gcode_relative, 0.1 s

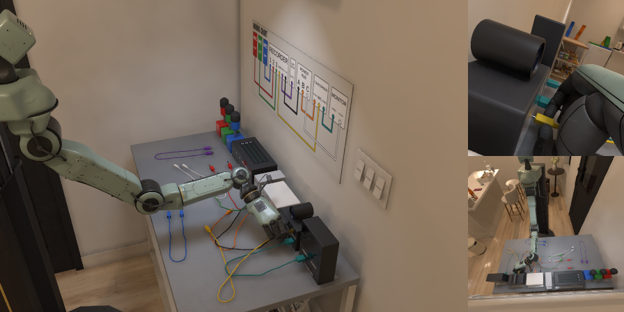R 821 36 824, 41 -18 -89, 24 -92 30, 0, tips 22 41 129, 24 70 131, 8 52 90, -14 49 80. Base. Camera 612 -1149 1894, 3 85 -52, 100 -4 -1

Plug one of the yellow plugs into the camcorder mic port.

G91 G1 X0.0 Y0.0 Z0.0 A0.0 B0.0 C0.0 S0.6
M100 (thumb) 1.0 3.8 -2.7
M100 (index) 1.7 -4.0 -3.5
M100 (middle) 0.0 0.0 -1.6
M100 (ring) 0.0 0.0 -1.6
